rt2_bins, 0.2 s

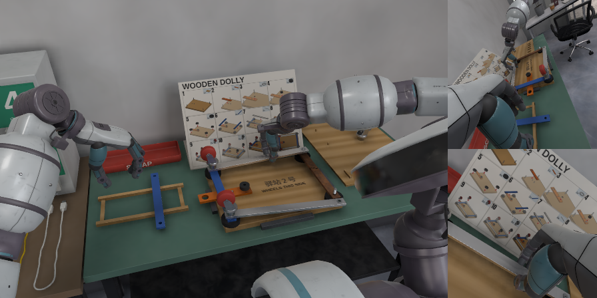R 833 -37 63, 0 -2 -100, 100 0 0, 19, tips 22 38 153, 29 77 155, 5 78 154. L 659 432 211, 0 0 -100, -34 94 0, 50, tips 21 -23 153, 30 -93 155, 6 -93 154. Base. Camera -89 341 771, 80 -19 -57, -25 -97 -3

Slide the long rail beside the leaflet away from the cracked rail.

0 128 129 129 126 128 128 246 128 128 128 128 128 128 128 128 128 128 128 128 128 128 128 148 128 128 128 128 128 128 128 128 128 128 128 128
